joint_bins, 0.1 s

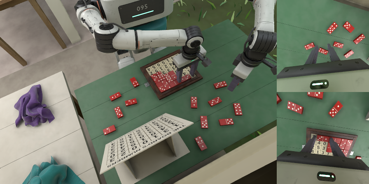R joints 107 -9 -101 74 -70 81 69, 413 116 816, 0 0 -100, 18 -98 0, 61. L joints 105 43 -99 79 -79 93 -112, 539 280 852, 0 0 -100, 53 -85 0, 41. Torso joints 205. Base. Camera 834 -146 1574, -48 3 -88, 27 96 -12

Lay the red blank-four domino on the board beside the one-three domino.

129 128 129 128 129 129 128 138 128 128 128 128 128 128 128 82 128 128 128 128
